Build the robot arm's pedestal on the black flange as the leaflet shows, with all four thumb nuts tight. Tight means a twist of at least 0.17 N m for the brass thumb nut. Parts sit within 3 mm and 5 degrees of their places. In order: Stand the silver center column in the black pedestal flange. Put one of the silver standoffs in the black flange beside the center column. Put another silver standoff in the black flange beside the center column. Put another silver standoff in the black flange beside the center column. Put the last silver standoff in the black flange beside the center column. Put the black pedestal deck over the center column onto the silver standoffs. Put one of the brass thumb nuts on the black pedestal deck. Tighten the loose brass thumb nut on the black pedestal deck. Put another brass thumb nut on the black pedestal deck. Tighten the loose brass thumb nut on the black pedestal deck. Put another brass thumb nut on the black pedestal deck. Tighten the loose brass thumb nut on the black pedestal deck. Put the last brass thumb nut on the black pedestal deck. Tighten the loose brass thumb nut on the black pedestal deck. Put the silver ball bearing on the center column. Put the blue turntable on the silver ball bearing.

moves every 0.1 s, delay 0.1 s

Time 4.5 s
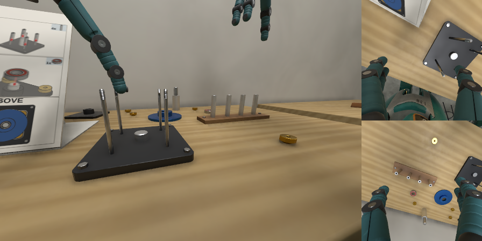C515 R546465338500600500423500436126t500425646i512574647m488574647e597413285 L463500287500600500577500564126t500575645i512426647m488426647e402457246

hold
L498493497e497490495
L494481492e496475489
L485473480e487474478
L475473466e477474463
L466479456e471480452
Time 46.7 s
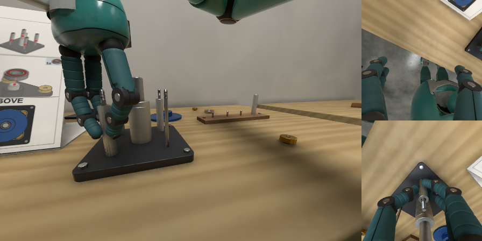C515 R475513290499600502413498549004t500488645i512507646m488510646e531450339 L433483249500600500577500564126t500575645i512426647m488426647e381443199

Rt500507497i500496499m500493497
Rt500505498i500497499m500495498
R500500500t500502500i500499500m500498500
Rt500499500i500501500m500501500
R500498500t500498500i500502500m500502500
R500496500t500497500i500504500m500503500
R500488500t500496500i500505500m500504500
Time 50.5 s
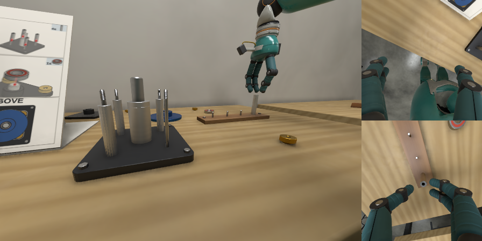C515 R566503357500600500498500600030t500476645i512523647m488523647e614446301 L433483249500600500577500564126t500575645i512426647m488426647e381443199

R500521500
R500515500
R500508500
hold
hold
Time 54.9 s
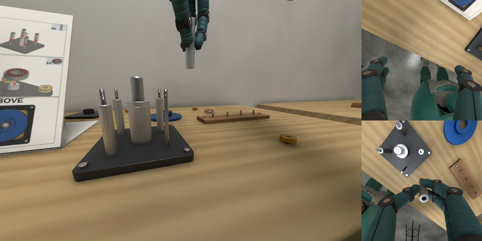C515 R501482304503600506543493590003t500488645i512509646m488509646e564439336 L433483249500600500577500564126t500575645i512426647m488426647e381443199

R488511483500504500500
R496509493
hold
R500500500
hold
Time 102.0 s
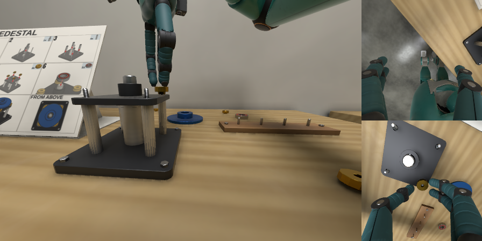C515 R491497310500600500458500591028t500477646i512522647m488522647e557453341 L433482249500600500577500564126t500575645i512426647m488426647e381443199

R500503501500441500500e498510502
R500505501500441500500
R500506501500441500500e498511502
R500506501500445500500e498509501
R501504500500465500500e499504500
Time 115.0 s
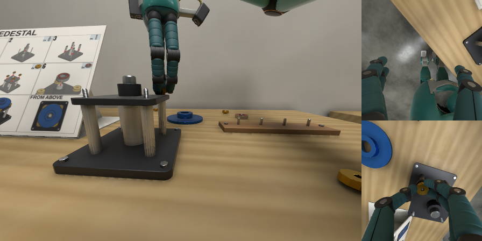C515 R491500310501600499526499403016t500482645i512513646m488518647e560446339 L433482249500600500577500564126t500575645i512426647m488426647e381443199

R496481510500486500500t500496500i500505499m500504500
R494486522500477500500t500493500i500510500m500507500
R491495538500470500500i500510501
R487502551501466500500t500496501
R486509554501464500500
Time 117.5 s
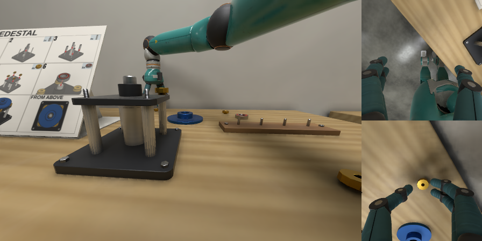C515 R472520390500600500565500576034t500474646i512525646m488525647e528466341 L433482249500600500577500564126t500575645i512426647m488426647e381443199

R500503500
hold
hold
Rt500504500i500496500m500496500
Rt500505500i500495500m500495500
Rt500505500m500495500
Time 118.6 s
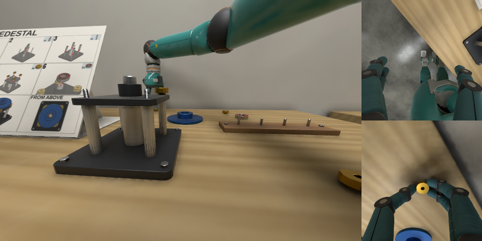C515 R472523390500600500565500576019t500482646i512518647m488518647e529467341 L433482249500600500577500564126t500575645i512426647m488426647e381443199

Rt500509496i500494497m500493497
Rt500514494i500490496m500489496
Rt500515493i500489496m500489495
Rt500515494m500488496
Ri500489496
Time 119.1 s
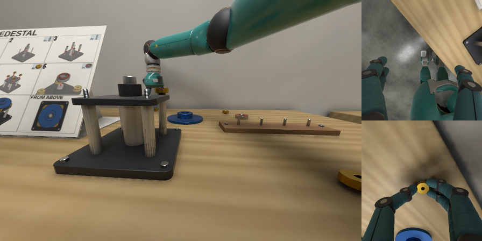C515 R472523390500600500565500576016t500484645i512517646m488517646e529467341 L433482249500600500577500564126t500575645i512426647m488426647e381443199

hold
hold
R500489499500497500500
R502478496500492500500
R509469486501483500500
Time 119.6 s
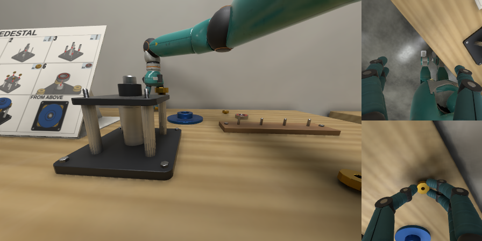C515 R472519389500600500562500579016t500484645i512517646m488517647e529466341 L433482249500600500577500564126t500575645i512426647m488426647e381443199

R517466475500474500500
R523466465500468500500
R525470456500464500500
R523474450499461500500e541484498
R518477448499459499500
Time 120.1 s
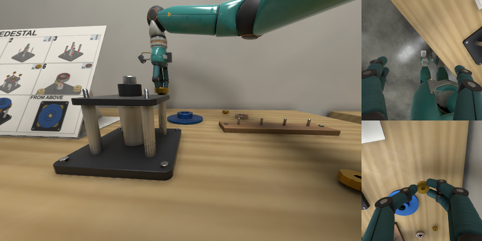C515 R482502372499600501512499599016t500484645i512517646m488517647e548458343 L433482249500600500577500564126t500575645i512426647m488426647e381443199

R512479445499457499500
R506482443499457499500
R499485443499458499500
R492486442498457499500
R485488443498458499500e480495502
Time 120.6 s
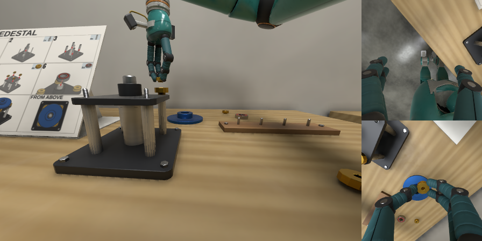C515 R485492342500600501437499578016t500484645i512517646m488517647e558452341 L433482249500600500577500564126t500575645i512426647m488426647e381443199

R479491445499461500500e471495502
R475495449499464500500e463496500
R474500455499468499500
R479505468499474500500
R488509483499482500500
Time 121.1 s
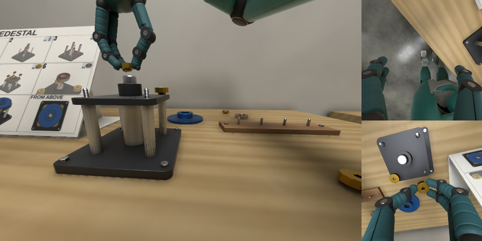C515 R473489314500600501402500520016t500484645i512517646m488516647e542450341 L433482249500600500577500564126t500575645i512426647m488426647e381443200

R495507493500490500500
R499502498500497501500
R500500500
hold
R500501500499499500500
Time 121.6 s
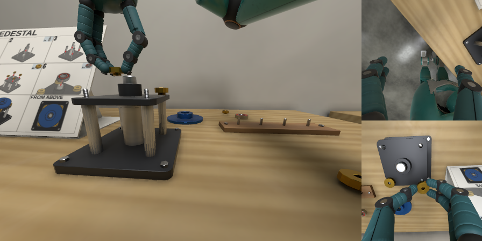C515 R471492312500600500400500508016t500484645i512517646m488516647e537452341 L433482249500600500577500564126t500575645i512426647m488426647e381443199

R500503500500491500500
R501505501500482500500
R501507501500478500500
R501508501500480500500
R500508501500488500500
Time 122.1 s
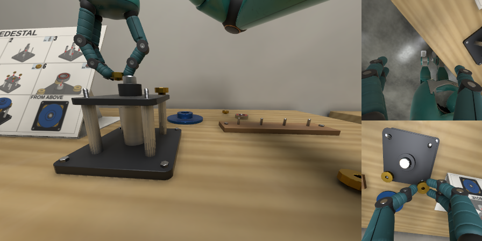C515 R471494312500600500402500481016t500484645i512517646m488516647e537455341 L433482249500600500577500564126t500575645i512426647m488426647e381443199

R500507500500496500500
R500507500
R500507500e501500500
R501506500
R501506500
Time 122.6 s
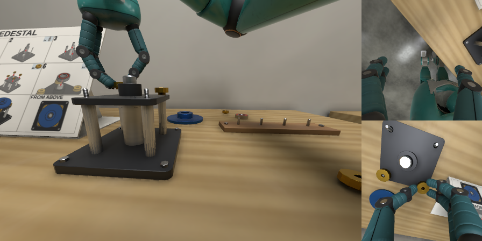C515 R471498312500600500403500475016t500484645i512517646m488516647e538457342 L433482249500600500577500564126t500575645i512426647m488426647e381443199

hold
hold
hold
R500500499500524500500t500513495
R500500498500549500500
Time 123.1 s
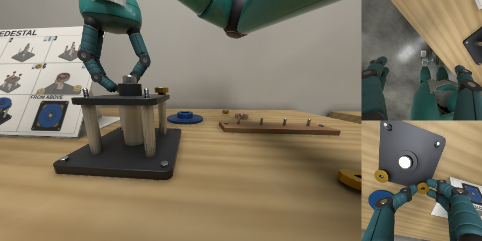C515 R472499312500600500402500479016t500484645i512517646m488516647e538457342 L433482249500600500577500564126t500575645i512426647m488426647e381443199

R500501498500558500500t500512495i500490497m500489496e500491498
R500501498500559500500i500491497
R499500499500559500500t500511496m500490496
R499500499499559500500e499493498
R499500499500558500500
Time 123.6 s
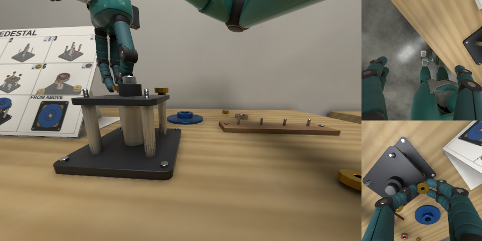C515 R471499311500600500436500577016t500483645i512517646m488516646e539454341 L433482249500600500577500564126t500575645i512426647m488426647e381443199

R499500499500559500500e501490498
R499500499500559500500
R499500500500559500500
R499500500500559500500
R499500500500559500500e503492498
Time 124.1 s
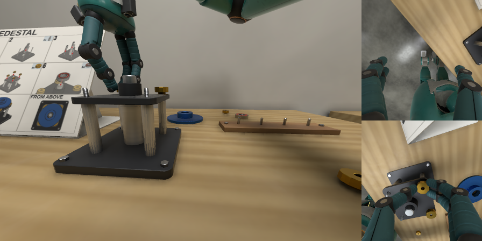C515 R471499311500600500540500591016t500483645i512517646m488516646e539449341 L433482249500600500577500564126t500575645i512426647m488426647e381443200

R499500500500559500500
R499500500500558500500
R499500501500559500500e502492498
R499500501500560500500
R500500501500558500500
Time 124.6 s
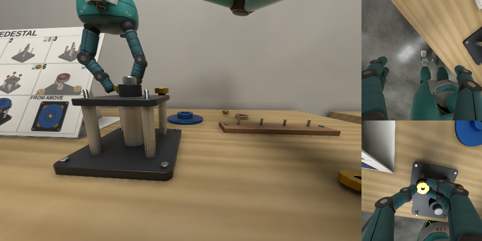C515 R470500312500600500600500504016t500483645i512517646m488516646e540446339 L433483249500600500577500564126t500575645i512426647m488426647e381444199

R500500501500558500500e503490497
R501500501500559500500
R501500501500559500500
R501500500500558500500
R501500500500559500500e501490496
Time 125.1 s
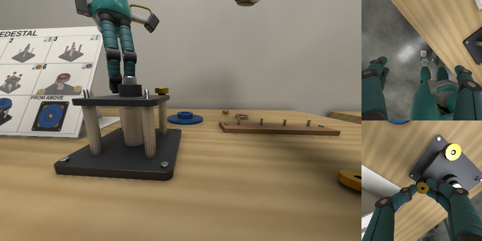C515 R471500312500600500548500412016t500483645i512517646m488516646e541441338 L433483249500600500577500564126t500575645i512426647m488426647e381443199

R501500500500559499500
R501500500500559499500
R501500499500558500500
R501500499500554500500e503492497
R501500499500535500500
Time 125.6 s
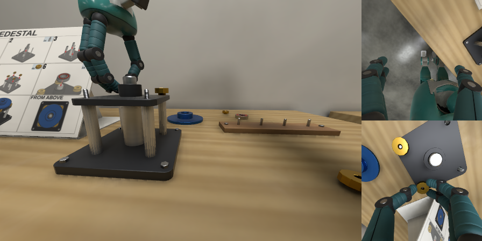C515 R471500312500600500444500417016t500483645i512516646m488516646e542437336 L433483249500600500577500564126t500575645i512426647m488426647e381443199

R501500499500513500500
hold
hold
R500498499t500506498i500496499m500495499
R500496499500496500500t500499500i500499500m500499500
R500494499500475500500t500498500i500501500m500501500
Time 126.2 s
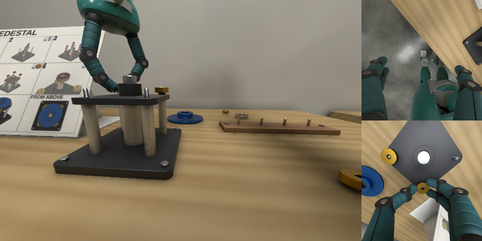C515 R471499312500600500428500431017t500483645i512516646m488516646e542435336 L433482249500600500577500564126t500575645i512426647m488426647e381443199

R499493500500452500500t500498500i500503500m500503500
R499495501500443500500t500497500i500504500m500504500e499505502
R499497500500441500500m500504500e499505502
R499498500500441500500t500497500
R499499500500441500500i500502500m500502500
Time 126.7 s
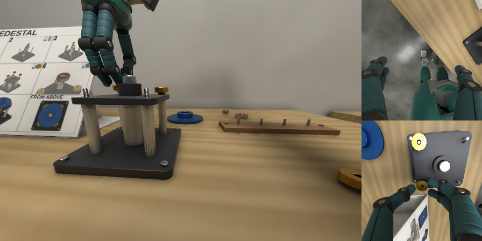C515 R471496312500600500501500400024t500479646i512520646m488520647e542437337 L433482249500600500577500564126t500575645i512426647m488426647e381443199

R500500500500441500500e498508503
R500500500500442500500
R500500499500441500500
R499501499500440500500e498506502
R499500499500441500500
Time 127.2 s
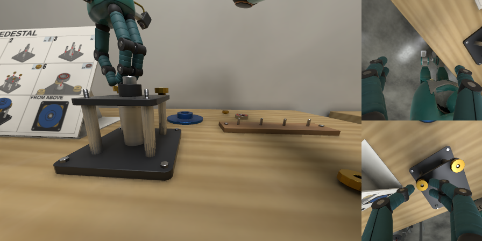C515 R471496312500600500590500456028t500477646i512522646m488522647e540442339 L433482249500600500577500564126t500575645i512426647m488426647e381443199

R500500499500441500500
R500500500500441500500
R501500500500441500500
R500500499500441500500e500506502
R500500499500441500500
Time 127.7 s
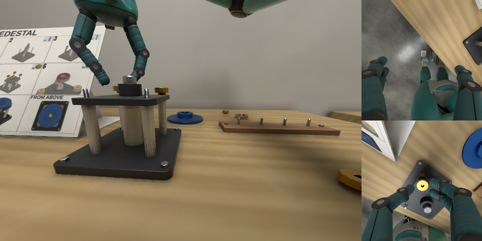C515 R471496312500600500579500561028t500477646i512522646m488522647e539447340 L433482249500600500577500564126t500575645i512426647m488426647e381443199

R501500499500441500500
R501500500500441500500
R501500500500441500500e501506502
R501500500500441500500
R501500501500441500500
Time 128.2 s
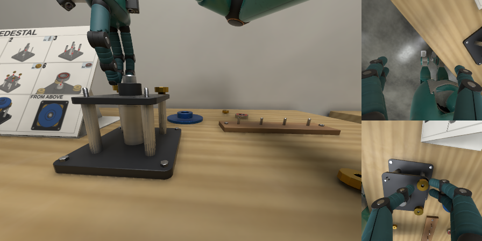C515 R471496311500600500480500598028t500477646i512522646m488522647e538451341 L433482249500600500577500564126t500575645i512426647m488426647e381443200

R500501501500441500500
R500503501500442500500e498508501
R501505501500441500500
R500506500500441500500
R500507500500445499500e497508501
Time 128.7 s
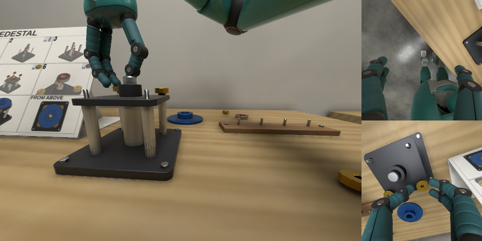C515 R471498312499600500403499525028t500477646i512522646m488522647e538456342 L433483249500600500577500564126t500575645i512426647m488426647e381443199

R500504501500466499500e500504501
R500500501500489500500
hold
R500500500500500500500
hold
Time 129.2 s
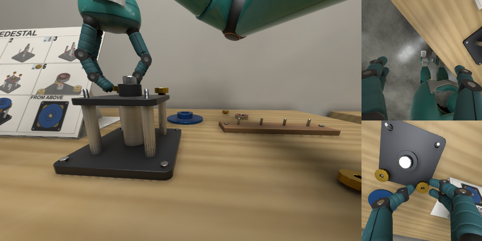C515 R471499312500600500404500473028t500477646i512522646m488522647e537459342 L433482249500600500577500564126t500575645i512426647m488426647e381443199

Rt500505500i500496500m500496500
Rt500506500i500495500m500495500
Rt500506500m500495500
Rt500506500i500495500m500495500
Rt500500499i500495500m500498500
Rt500504498i500498499m500498499
Rt500509496i500495498m500494498
Rt500514495i500493497m500491497
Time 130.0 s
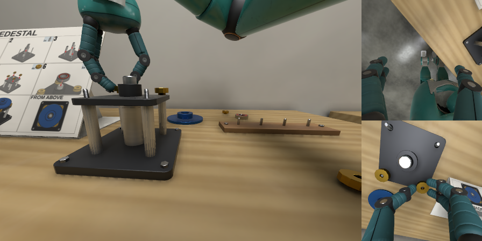C515 R471499312500600500404500473019t500481646i512517647m488517647e537459342 L433482249500600500577500564126t500575645i512426647m488426647e381443199

R500500499500504500500i500492497m500491497
R500500499500525500500t500513495
R500500499500547500500i500492497
R500500499500556500500
R499500499500559500500e503490499
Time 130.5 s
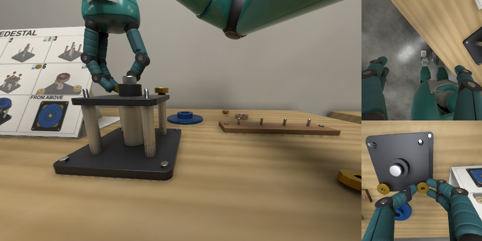C515 R471499312500600500402500520016t500483645i512517646m488517647e538458342 L433482249500600500577500564126t500575645i512426647m488426647e381443199

R499500499500559500500
R499500499500559500500
R499500499500559500500
R499500499500559500500e501490498
R499500500500559500500
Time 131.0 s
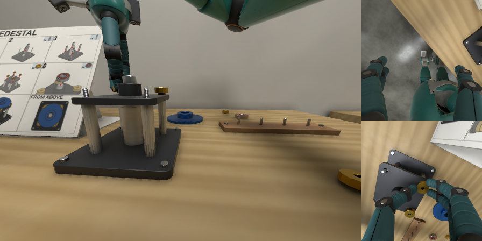C515 R471499311500600500475500597016t500483645i512517646m488517647e538454341 L433482249500600500577500564126t500575645i512426647m488426647e381443199

R499500500500559500500
R499500500500559500500
R500500500500559500500e502491499
R500500500500559500500
R500500500500559500500
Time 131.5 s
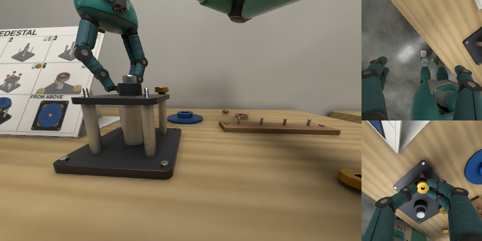C515 R471499311500600500576500565016t500483645i512517646m488517647e539449340 L433482249500600500577500564126t500575645i512426647m488426647e381443199

R500500501500559500500e502490497
R500500501500559500500
R500500500500559500500
R501500500500559500500
R501500500500559500500
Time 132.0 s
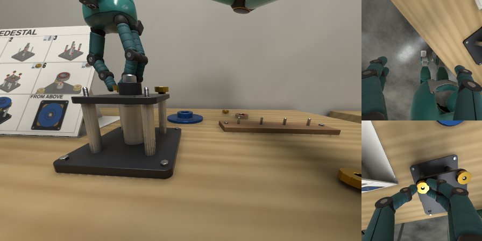C515 R470499312500600500592500461016t500483645i512517646m488517647e540444339 L433482249500600500577500564126t500575645i512426647m488426647e381443200

R501500500500559500500e503490497
R501500499500559500500
R501500499500559500500
R501500499500559500500
R501500499500559500500e502491497
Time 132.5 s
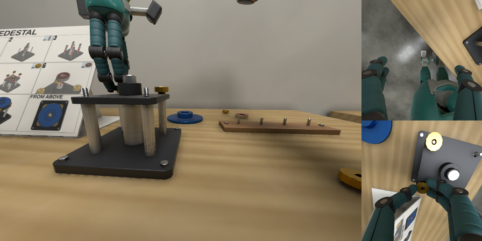C515 R471499312500600500506500400016t500483645i512516646m488516646e541440338 L433482249500600500577500564126t500575645i512426647m488426647e381443199

R501500499500559500500
R501500499500555500500
R500500499499535500500
R500500499
hold
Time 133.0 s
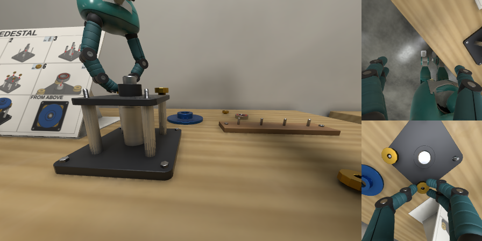C515 R471500312500600500428500431016t500483645i512516646m488516646e542437337 L433483249500600500577500564126t500575645i512426647m488426647e381443199

hold
R500498499t500506498i500496499m500495498
R500497499500496500500t500501500i500500501m500499500
R499495499500475500500t500499500i500502500m500501500e501499500
R499493499500452500500t500497500i500503500m500503500e499500500
R499493500500442500500t500497499i500504499m500504500
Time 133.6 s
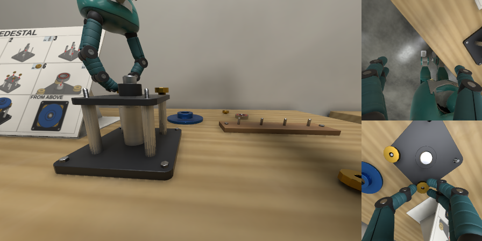C515 R471499312500600499439500421019t500481646i512518647m488517647e542437337 L433482249500600500577500564126t500575645i512426647m488426647e381443199

R499496500500441500500i500503500m500504500
R499499501500442500500t500497500
R499500500500441500500i500501500
R500501499500440500500m500501500e499508503
R500500499500441501500
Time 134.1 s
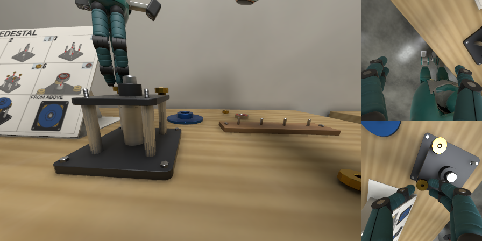C515 R471497312500600500543500410026t500478645i512521646m488521647e541441338 L433482249500600500577500564126t500575645i512426647m488426647e381443199

R499500500500441501500
R499500500500441500500e497507502
R500500499500442500500
R500500499500442500500
R500500499500441500500e498507502
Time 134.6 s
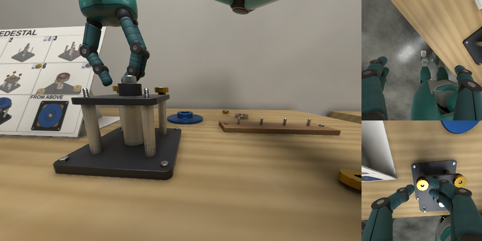C515 R471497312500600500600500499027t500477646i512521646m488522647e540445339 L433482249500600500577500564126t500575645i512426647m488426647e381443199

R500500500500441500500
R501500500501441500500
R501501499500441500500
R501500499500441500500e498506501
R500500500500441500500
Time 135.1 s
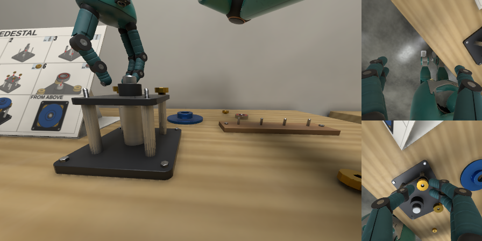C515 R471497311500600500546500589027t500477646i512521646m488522647e538450341 L433482249500600500577500564126t500575645i512426647m488426647e381443199

R500500500500441500500
R501500500500441500500
R501500500500441500500e499506501
R501501501500442500500
R500503501500441500500
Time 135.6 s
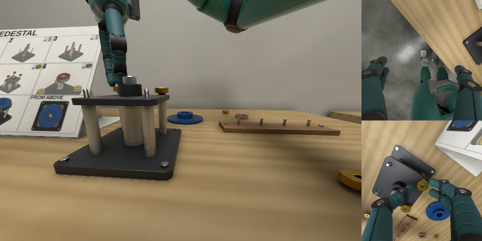C515 R471497311500600500440500580027t500477646i512521646m488522647e538454341 L433483249500600500577500564126t500575645i512426647m488426647e381443199

R500506501500440500500
R500506501500441500500e499508501
R500505500500445500500
R500503500500466500500
R500502500500488500500
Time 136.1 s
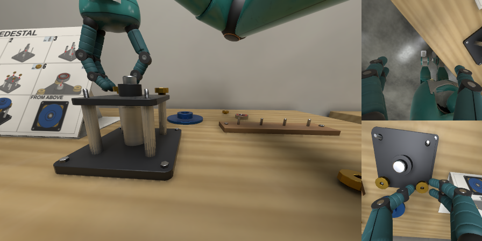C515 R471499312500600500401500483027t500477646i512521646m488522647e537459342 L433483249500600500577500564126t500575645i512426647m488426647e381443199

hold
hold
Rt500504500i500497500m500495500
Rt500505500i500496500
Rt500505500i500496500m500495500
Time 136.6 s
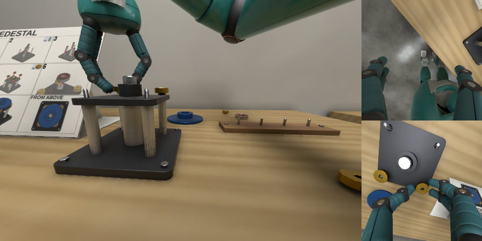C515 R471500312500600500404500473024t500479646i512520646m488520647e537460342 L433482249500600500577500564126t500575645i512426647m488426647e381443199

Ri500496500m500495500
Rt500500499i500496501m500494500
Ri500496500m500499499
R500500500500504500500i500495500m500500499
R500500500500525499500t500504499i500498499m500496499
R501500500500547499500t500509498i500496498m500492498
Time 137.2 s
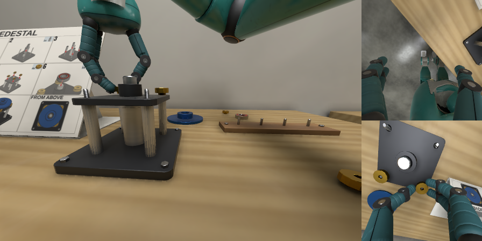C515 R471500312499600500403499475020t500480645i512515647m488517647e537460342 L433483249500600500577500564126t500575645i512426647m488426647e381443199

R501500500500557500500t500510497i500495498m500490497e503491499
R501500500500558500500t500510497i500494498m500490497
R500500500500559500500t500510496i500493497m500489496
R500500500500559500500t500511496i500492497m500488496
R500500500500559500500i500491497e501490498
